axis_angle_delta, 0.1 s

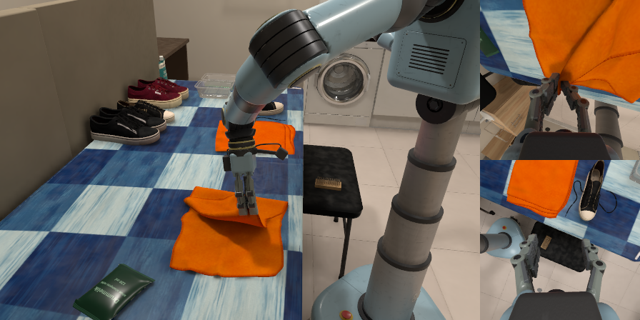R 620 -190 1049, 18 39 -90, 94 -35 3, 75. L 154 524 855, -36 11 -93, 64 -69 -33, 3. Camera -406 967 1391, 70 -52 -49, -59 -81 1

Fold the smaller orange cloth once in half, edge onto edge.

right position: 0.0 0.0 0.0
left position: -3.7 1.0 -2.9; rotation: 0.09 0.47 -0.88 0.5; gripper: 0.0
